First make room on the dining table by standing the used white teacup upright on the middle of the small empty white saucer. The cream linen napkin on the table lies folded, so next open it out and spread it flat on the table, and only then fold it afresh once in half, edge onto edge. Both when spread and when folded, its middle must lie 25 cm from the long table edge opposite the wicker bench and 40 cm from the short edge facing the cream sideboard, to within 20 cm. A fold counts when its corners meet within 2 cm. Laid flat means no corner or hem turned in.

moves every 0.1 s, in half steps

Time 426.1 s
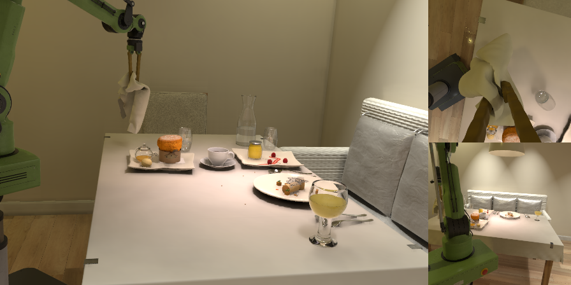C513 R410552760500600499580501560004e327441650

hold
hold
hold
hold
hold
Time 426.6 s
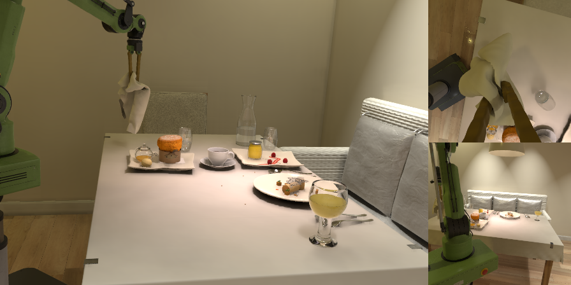C513 R410552760500600499580501560004e327441650

hold
hold
hold
hold
hold
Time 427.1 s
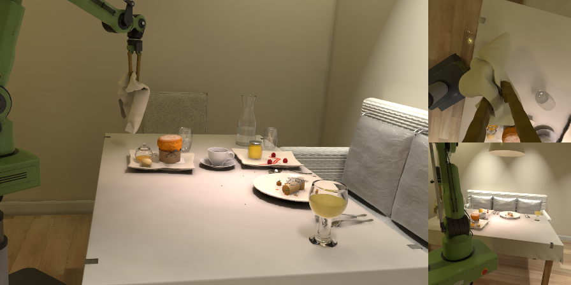C513 R410552760500600499580501560004e327441650

hold
hold
hold
hold
R494484482500502500500
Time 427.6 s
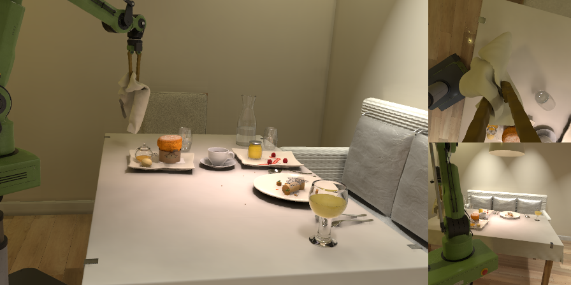C513 R410552760500600499580501560004e327441650

R488470464
R484454446503504500500
R485450436
R485448426500504500500
R484452421498506499500
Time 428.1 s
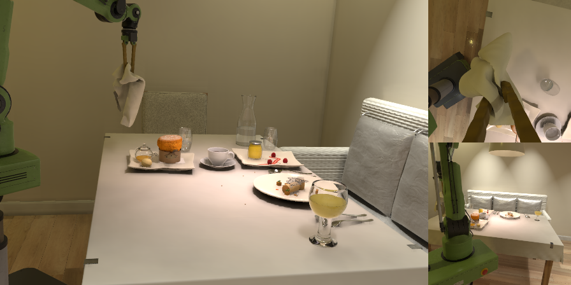C513 R407540744500600500582500558004e318437637

R488456416498506499500
R492462411500506500500
R498474411499506502500
R500484408499506502500
R503490404498508499500
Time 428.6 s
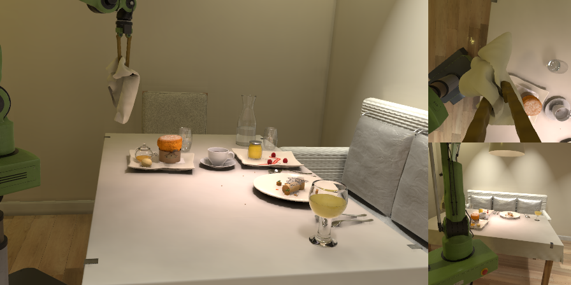C513 R406533721499600501585500553004e306436622

R506490400498508499500
R511490404497508500500
R516488407497506500500
R516488407498506499500
R516492407498506499500
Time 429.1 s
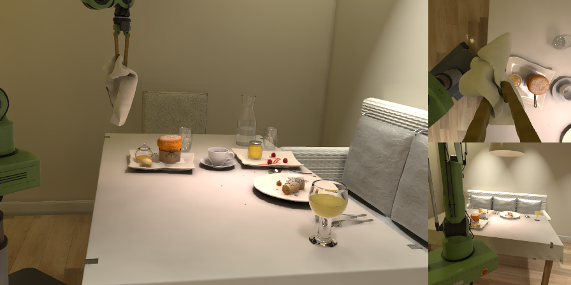C513 R409531697499600501588500547004e294436614

R517496409498508499500
R522500412497508500500
R531502414497508500500
R539504416497506500500
R540502412498506499500
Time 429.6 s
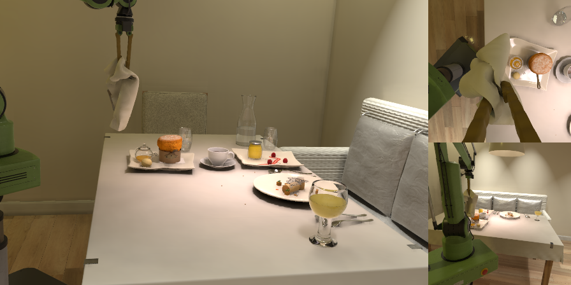C513 R416532675499600501591501541004e288437614

R540502409497506497500
R542504410497506497500
R548506412497506500500
R547508417497506500500
R547508420497506500500
